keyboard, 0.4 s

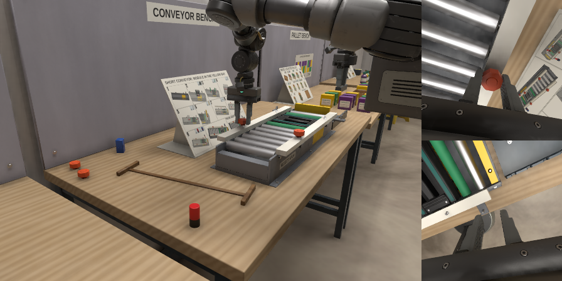R 554 168 1243, 0 100 0, 73 0 68, 30. L 118 273 1012, 1 100 -1, -88 1 48, 30. Base. Camera 1214, 0 33 95, 100 -1 0

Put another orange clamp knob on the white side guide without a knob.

L> f3 x30
